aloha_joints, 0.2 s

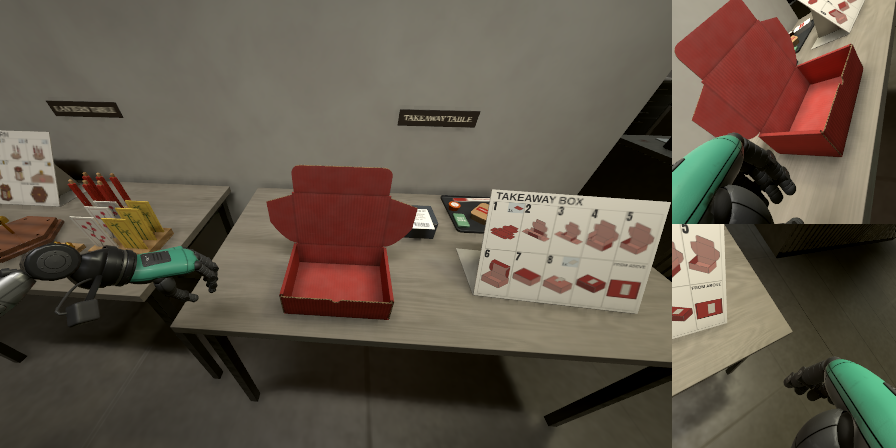R joints 75 134 -65 107 88 -81 51, 177 -651 1123, -6 23 -97, 27 -93 -24, 96, tips 15 -12 123, 21 104 125, 4 106 125, -13 107 122, -28 104 102. L joints 7 64 -7 114 90 -57 -37, 438 247 943, 10 -14 -98, -56 81 -17, 21, tips 15 -29 124, 21 -64 125, 4 -65 125, -13 -65 121, -27 -67 109. Torso joints 301. Base. Head -5 35. Camera 118 -6 1368, 77 -7 -63, -9 -100 1
[0.115, 1.110, -0.128, 1.998, 1.573, -0.997, -0.643, 0.22, 0.015, -0.029, 0.124, 0.021, -0.064, 0.125, 0.004, -0.065, 0.125, -0.013, -0.065, 0.121, -0.027, -0.067, 0.109, 1.301, 2.346, -1.139, 1.872, 1.538, -1.413, 0.895, 1.00, 0.015, -0.012, 0.123, 0.021, 0.104, 0.125, 0.004, 0.106, 0.125, -0.013, 0.107, 0.122, -0.028, 0.104, 0.102, 0.301, 0.000, 0.000, 0.000, -0.086, 0.612]

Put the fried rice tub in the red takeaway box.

[0.114, 1.112, -0.127, 2.002, 1.571, -0.996, -0.640, 0.22, 0.015, -0.029, 0.124, 0.021, -0.065, 0.125, 0.004, -0.065, 0.125, -0.013, -0.065, 0.121, -0.027, -0.067, 0.109, 1.302, 2.346, -1.141, 1.870, 1.538, -1.412, 0.892, 1.00, 0.015, -0.012, 0.123, 0.021, 0.106, 0.125, 0.004, 0.106, 0.125, -0.013, 0.106, 0.122, -0.028, 0.105, 0.102, 0.301, -0.015, -0.029, 0.070, -0.086, 0.612]
